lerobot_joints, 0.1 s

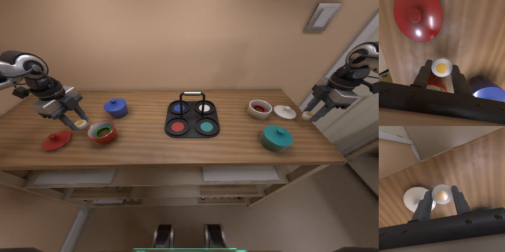R joints 107 65 -116 74 -80 82 -77, 476 -470 946, 1 0 -100, -99 12 -1, 40. L joints 95 70 -99 91 -89 85 -80, 444 411 934, 0 0 -100, 98 -19 0, 40. Torso joints 405. Base. Head 0 48. Camera 118 0 1276, 67 0 -74, 0 -100 0
{"right_j1.pos": 106.5, "right_j2.pos": 64.9, "right_j3.pos": -115.6, "right_j4.pos": 73.8, "right_j5.pos": -80.1, "right_j6.pos": 81.6, "right_j7.pos": -76.5, "right_grip.pos": 36, "left_j1.pos": 94.7, "left_j2.pos": 70.1, "left_j3.pos": -99.1, "left_j4.pos": 91.4, "left_j5.pos": -88.6, "left_j6.pos": 85.5, "left_j7.pos": -80.0, "left_grip.pos": 36, "t1.pos": 405.1, "forward.pos": 0.0, "left.pos": 0.0, "turn_left.pos": 0.0, "pan.pos": -0.1, "tilt.pos": 48.1}

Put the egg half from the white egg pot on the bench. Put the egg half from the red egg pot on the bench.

{"right_j1.pos": 102.6, "right_j2.pos": 65.3, "right_j3.pos": -116.0, "right_j4.pos": 72.9, "right_j5.pos": -80.6, "right_j6.pos": 77.6, "right_j7.pos": -77.8, "right_grip.pos": 33, "left_j1.pos": 92.2, "left_j2.pos": 69.9, "left_j3.pos": -99.8, "left_j4.pos": 90.8, "left_j5.pos": -89.6, "left_j6.pos": 82.3, "left_j7.pos": -80.2, "left_grip.pos": 33, "t1.pos": 405.2, "forward.pos": 0.0, "left.pos": 0.0, "turn_left.pos": 0.0, "pan.pos": -0.2, "tilt.pos": 48.1}
